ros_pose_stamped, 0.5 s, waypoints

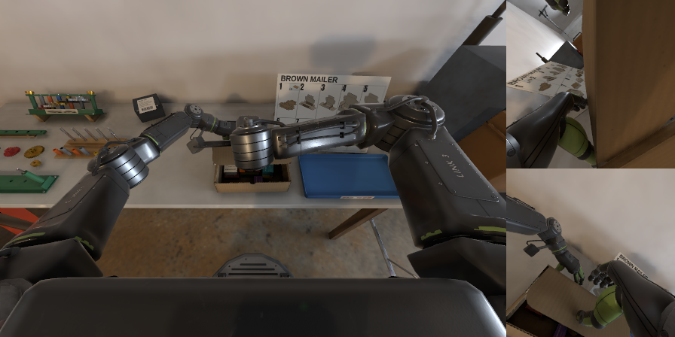R 441 23 928, 28 2 -96, 96 2 28, 60, tips 15 9 124, 21 84 125, 4 84 125, -13 85 121, -27 87 109. L 587 52 757, 6 -33 -94, 2 94 -33, 96, tips 15 12 123, 21 -105 124, 4 -106 125, -12 -107 121, -28 -105 102. Base. Head 0 55. Camera 95 1 1299, 57 0 -82, 0 -100 0
right_pose: {position: {x: 0.4413, y: 0.0233, z: 0.9278}, orientation: {x: 0.691, y: 0.709, z: 0.105, w: 0.096}}
right_gripper: {position: 0.0600}
right_thumb: {thumb_x: 0.0154, thumb_y: 0.0094, thumb_z: 0.1244}
right_index: {index_x: 0.0209, index_y: 0.0843, index_z: 0.1251}
right_middle: {middle_x: 0.0039, middle_y: 0.0845, middle_z: 0.1252}
right_ring: {ring_x: -0.0126, ring_y: 0.0846, ring_z: 0.1214}
right_little: {little_x: -0.0274, little_y: 0.0866, little_z: 0.1092}
left_pose: {position: {x: 0.5874, y: 0.0518, z: 0.7574}, orientation: {x: 0.004, y: 0.985, z: -0.167, w: 0.030}}
left_gripper: {position: 0.0960}
left_thumb: {thumb_x: 0.0150, thumb_y: 0.0122, thumb_z: 0.1229}
left_index: {index_x: 0.0211, index_y: -0.1051, index_z: 0.1244}
left_middle: {middle_x: 0.0039, middle_y: -0.1062, middle_z: 0.1250}
left_ring: {ring_x: -0.0124, ring_y: -0.1071, ring_z: 0.1213}
left_little: {little_x: -0.0284, little_y: -0.1046, little_z: 0.1020}
base: {forward: 0.0000, left: 0.0000, turn_left: 0.000}
head: {pan: 0.001, tilt: 0.960}

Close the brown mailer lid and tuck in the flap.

right_pose: {position: {x: 0.4319, y: 0.0235, z: 0.8944}, orientation: {x: 0.687, y: 0.706, z: 0.126, w: 0.118}}
right_gripper: {position: 0.0601}
right_thumb: {thumb_x: 0.0153, thumb_y: 0.0091, thumb_z: 0.1244}
right_index: {index_x: 0.0209, index_y: 0.0844, index_z: 0.1251}
right_middle: {middle_x: 0.0040, middle_y: 0.0846, middle_z: 0.1252}
right_ring: {ring_x: -0.0126, ring_y: 0.0848, ring_z: 0.1214}
right_little: {little_x: -0.0274, little_y: 0.0867, little_z: 0.1092}
left_pose: {position: {x: 0.5873, y: 0.0518, z: 0.7575}, orientation: {x: -0.002, y: 0.985, z: -0.167, w: 0.032}}
left_thumb: {thumb_x: 0.0151, thumb_y: 0.0124, thumb_z: 0.1228}
left_index: {index_x: 0.0213, index_y: -0.1056, index_z: 0.1245}
left_middle: {middle_x: 0.0039, middle_y: -0.1062, middle_z: 0.1246}
left_ring: {ring_x: -0.0124, ring_y: -0.1073, ring_z: 0.1212}
left_little: {little_x: -0.0285, little_y: -0.1050, little_z: 0.1026}
base: {forward: 0.0000, left: -0.0004, turn_left: 0.000}
head: {pan: 0.000, tilt: 0.959}
